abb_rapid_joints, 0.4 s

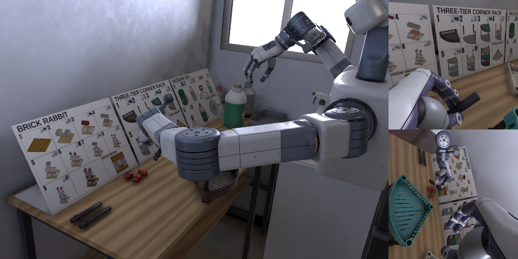R joints 123 47 -79 132 91 -84 38, 401 -111 412, 25 -24 -94, 71 70 1, 30, tips 15 24 124, 24 69 125, 7 69 125, -10 41 66, -21 39 60. L joints 81 45 -91 84 112 -33 27, 643 98 182, -19 -68 -70, -97 22 5, 10, tips 15 -32 125, 23 -58 125, 6 -57 125, -10 -43 56, -22 -42 51. Torso joints 732. Camera 32 1022 659, 44 -82 -36, -87 -49 6
T_ROB_R: MoveAbsJ [123.0,47.3,-79.4,131.7,91.3,-83.8,37.9], vmax, fine, tool0;
T_ROB_R: g_MoveTo 29.9;
T_ROB_R: Set_thumb [15.3,24.4,124.1];
T_ROB_R: Set_index [24.3,69.5,124.9];
T_ROB_R: Set_middle [6.8,69.2,124.8];
T_ROB_R: Set_ring [-9.9,40.7,65.5];
T_ROB_R: Set_little [-21.4,38.8,59.8];
T_ROB_L: MoveAbsJ [81.0,44.7,-90.5,83.5,111.9,-33.4,27.3], vmax, fine, tool0;
T_ROB_L: g_MoveTo 10.0;
T_ROB_L: Set_thumb [14.5,-32.5,124.5];
T_ROB_L: Set_index [22.7,-57.7,124.9];
T_ROB_L: Set_middle [6.5,-57.3,124.9];
T_ROB_L: Set_ring [-10.3,-43.0,55.6];
T_ROB_L: Set_little [-21.9,-41.6,50.6];
Set_torso [732.3];

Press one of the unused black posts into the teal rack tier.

T_ROB_R: MoveAbsJ [123.1,47.3,-79.3,131.6,91.4,-83.9,37.8], vmax, fine, tool0;
T_ROB_R: g_MoveTo 30.0;
T_ROB_R: Set_thumb [15.3,24.5,124.1];
T_ROB_R: Set_index [25.0,69.3,124.8];
T_ROB_R: Set_middle [6.8,69.1,124.8];
T_ROB_R: Set_ring [-9.9,40.8,65.2];
T_ROB_R: Set_little [-21.4,38.8,59.7];
T_ROB_L: MoveAbsJ [73.0,43.6,-79.6,84.3,129.6,-33.9,17.0], vmax, fine, tool0;
T_ROB_L: g_MoveTo 0.0;
T_ROB_L: Set_thumb [17.7,-58.7,114.5];
T_ROB_L: Set_index [21.0,-46.4,120.9];
T_ROB_L: Set_middle [5.4,-44.7,118.3];
T_ROB_L: Set_ring [-10.5,-43.3,55.5];
T_ROB_L: Set_little [-21.2,-40.7,51.1];
Set_torso [731.5];
